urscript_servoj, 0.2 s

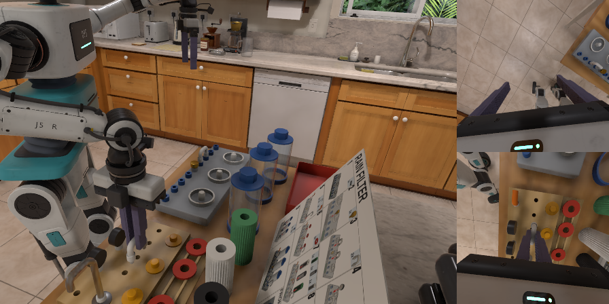R joints 60 96 -76 112 87 -74 -45, 322 -486 69, 0 0 -100, 88 -48 0, 12. L joints 118 48 -101 97 -71 98 -120, 459 252 295, 0 0 -100, 21 -98 0, 128. Torso joints 400. Base. Camera 422 -960 536, 16 87 -47, 99 -15 5
servoj([1.0398, 1.6688, -1.3330, 1.9512, 1.5122, -1.2856, -0.7786]) # right
rq_move(232) # right
servoj([2.0604, 0.8451, -1.7620, 1.6879, -1.2315, 1.7069, -2.0959]) # left
rq_move(0) # left
set_torso([0.400])
set_base([0.000, 0.000, 0.0000])

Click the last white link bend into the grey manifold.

servoj([1.0608, 1.5601, -1.2816, 1.9829, 1.4804, -1.3706, -0.6349]) # right
rq_move(255) # right
set_base([0.000, 0.000, -0.0003])
